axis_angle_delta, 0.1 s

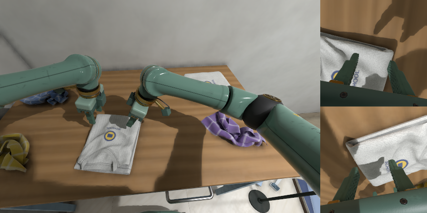R 471 108 868, 1 46 -89, -99 15 7, 55. L 487 257 865, -5 20 -98, 100 -7 -7, 54. Base. Head 0 50. Camera 179 0 1284, 64 0 -77, 0 -100 0

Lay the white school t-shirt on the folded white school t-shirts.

right position: 1.3 0.2 -0.9; rotation: 0.37 0.57 0.74 2.7
left position: 1.4 -0.6 -0.6; rotation: 0.94 0.16 -0.31 6.4; gripper: 5.4
base: 0.0 0.0 0.0
